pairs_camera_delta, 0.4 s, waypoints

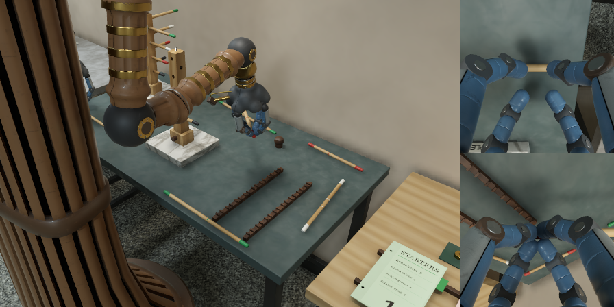R 71 -75 1364, 14 72 68, 58 -61 53, 7, tips 0 -13 176, 14 -3 177, -2 14 177, -14 3 177. L -648 -230 1818, 0 83 56, -100 1 -2, 40, tips 0 30 179, 30 0 179, 0 -30 179, -30 0 179. Camera 1657, 1 -83 -56

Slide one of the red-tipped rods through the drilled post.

R: position x=-41 y=-14 z=-2 rotation rx=-2.3 ry=-17.4 rz=-18.4 grip=-7 thumb thumb_x=+0 thumb_y=+6 thumb_z=-3 index index_x=-10 index_y=+2 index_z=-6 middle middle_x=+2 middle_y=-10 middle_z=-6 ring ring_x=+11 ring_y=-3 ring_z=-6 | L: position x=+0 y=+0 z=+0 thumb thumb_x=+0 thumb_y=+0 thumb_z=+0 index index_x=+0 index_y=+0 index_z=+0 middle middle_x=+0 middle_y=-1 middle_z=+0 ring ring_x=+0 ring_y=+0 ring_z=+0
